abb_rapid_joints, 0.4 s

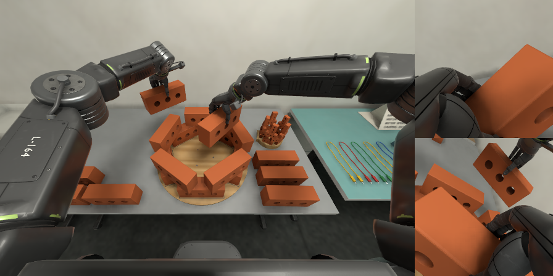R joints 115 35 -115 102 97 -40 17, 539 -47 313, 0 0 -100, 64 76 0, 54, tips 12 4 105, 17 70 105, 3 71 105, -10 70 102, -23 70 91. L joints 100 16 -107 45 72 -72 70, 731 202 312, 0 0 -100, -81 -59 0, 54, tips 13 -7 105, 17 -74 106, 3 -73 105, -11 -73 102, -23 -73 91. Torso joints 731. Base. Head 0 49. Camera 133 -2 659, 66 0 -75, 0 -100 0
T_ROB_R: MoveAbsJ [114.7,34.7,-115.1,102.1,97.2,-40.1,16.8], vmax, fine, tool0;
T_ROB_R: g_MoveTo 53.8;
T_ROB_R: Set_thumb [12.2,4.0,105.2];
T_ROB_R: Set_index [17.1,70.3,105.3];
T_ROB_R: Set_middle [3.4,70.5,104.9];
T_ROB_R: Set_ring [-10.4,70.1,102.3];
T_ROB_R: Set_little [-22.6,70.0,91.4];
T_ROB_L: MoveAbsJ [100.0,15.8,-106.6,45.3,71.9,-72.0,70.4], vmax, fine, tool0;
T_ROB_L: g_MoveTo 53.6;
T_ROB_L: Set_thumb [12.6,-7.3,104.6];
T_ROB_L: Set_index [17.3,-73.6,105.7];
T_ROB_L: Set_middle [3.1,-73.4,105.3];
T_ROB_L: Set_ring [-10.7,-73.0,102.4];
T_ROB_L: Set_little [-22.8,-73.0,91.3];
Set_torso [731.0];
Set_base [0.0,0.0,0.0];
Set_head [0.0,48.8];

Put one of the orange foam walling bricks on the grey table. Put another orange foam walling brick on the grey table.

T_ROB_R: MoveAbsJ [114.7,34.7,-115.1,102.1,97.3,-40.1,16.7], vmax, fine, tool0;
T_ROB_R: g_MoveTo 38.9;
T_ROB_R: Set_thumb [12.8,44.4,96.3];
T_ROB_R: Set_index [16.7,46.3,100.6];
T_ROB_R: Set_middle [3.4,59.3,102.4];
T_ROB_R: Set_ring [-10.1,62.7,101.5];
T_ROB_R: Set_little [-22.2,67.9,91.6];
T_ROB_L: MoveAbsJ [100.0,15.6,-106.6,45.1,71.9,-72.0,70.4], vmax, fine, tool0;
T_ROB_L: g_MoveTo 38.4;
T_ROB_L: Set_thumb [13.2,-48.8,91.8];
T_ROB_L: Set_index [16.7,-52.7,103.1];
T_ROB_L: Set_middle [3.9,-57.8,102.3];
T_ROB_L: Set_ring [-9.8,-65.5,102.1];
T_ROB_L: Set_little [-23.1,-71.8,92.5];
Set_base [28.2,102.8,0.3];
